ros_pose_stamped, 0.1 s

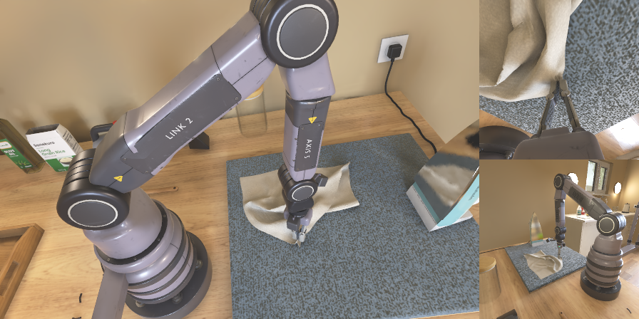R 316 41 42, 1 0 -100, 86 -51 1, 2. Camera 249 -287 651, -6 70 -71, 99 -6 -15
pose: {position: {x: 0.3156, y: 0.0415, z: 0.0417}, orientation: {x: 0.869, y: 0.494, z: 0.007, w: 0.002}}
gripper: {position: 0.0015}

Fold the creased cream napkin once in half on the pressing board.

pose: {position: {x: 0.3133, y: 0.0424, z: 0.0452}, orientation: {x: 0.877, y: 0.480, z: 0.006, w: 0.002}}
gripper: {position: 0.0003}
